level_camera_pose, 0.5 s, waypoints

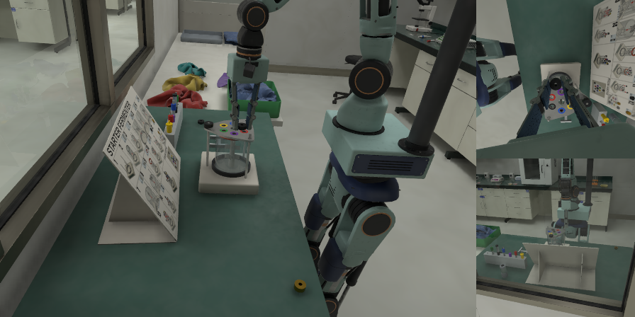R 42 400 899, -1 100 -1, -96 -1 -27, 26. Base. Camera 642, 4 50 87, 100 -8 0
R511600475499600499404499473026 B500500500

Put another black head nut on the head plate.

R515595505500600500415500447000
